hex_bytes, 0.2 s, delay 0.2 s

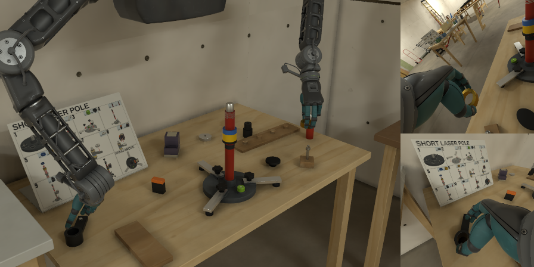R -369 719 1001, -53 85 -1, 15 11 98, 66, tips 15 6 125, 23 87 125, 6 87 125, -10 40 66. L 353 601 1359, 0 100 0, -2 0 100, 42, tips 16 -17 124, 24 -73 125, 6 -74 125, -10 -43 56. Base. Camera 805, -1 42 91, 100 2 0

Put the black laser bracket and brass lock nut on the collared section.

8167F282C7FC80F7504FA800800800800800800800800800800800800800800800800800800B7B800800800800800800800800800800800800800800800
